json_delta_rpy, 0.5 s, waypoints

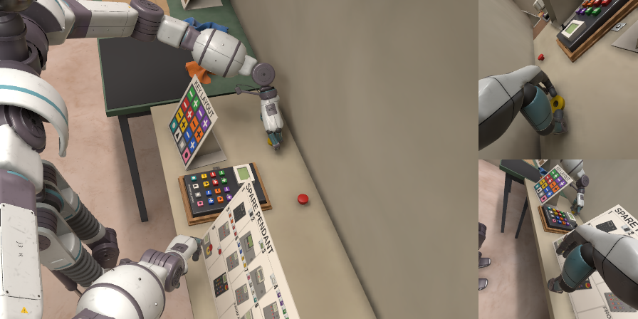R 310 -293 877, 4 5 -100, 58 81 6, 70, tips 21 13 153, 30 103 155, 6 104 155. L 721 203 782, 17 -3 -98, 0 100 -3, 20, tips 24 -30 133, 25 -87 135, 8 -54 82. Base. Camera 275 -1005 2094, 17 65 -74, 97 -24 1

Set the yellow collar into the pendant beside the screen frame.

{"right": {"thumb": {"thumb_x": 0.1, "thumb_y": -0.3, "thumb_z": 0.0}, "index": {"index_x": 0.0, "index_y": 0.2, "index_z": 0.0}, "middle": {"middle_x": 0.0, "middle_y": 0.4, "middle_z": 0.0}}, "left": {"position": {"x": 4.6, "y": -30.2, "z": 41.8}, "rotation": {"roll": 4.8, "pitch": 2.6, "yaw": 7.8}, "grip": 0.05, "thumb": {"thumb_x": 0.1, "thumb_y": -5.9, "thumb_z": -1.8}, "index": {"index_x": 1.0, "index_y": 6.2, "index_z": -2.1}, "middle": {"middle_x": 0.0, "middle_y": -1.0, "middle_z": -3.9}}}
